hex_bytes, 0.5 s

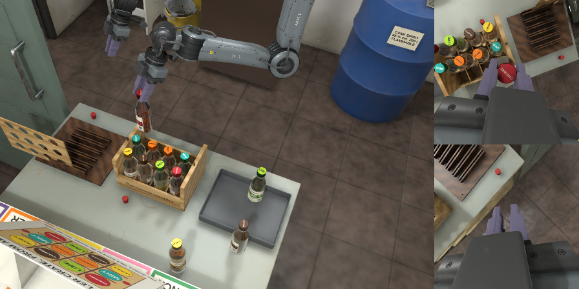R -329 1009 1167, -34 92 -21, -52 0 85, 15. L -182 937 887, -37 88 -29, -61 0 79, 29. Base. Camera 2134, 5 80 60, 100 -6 0

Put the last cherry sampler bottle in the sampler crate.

800800800800800800D7A61E825BC97FB80A7F9CE7800800800
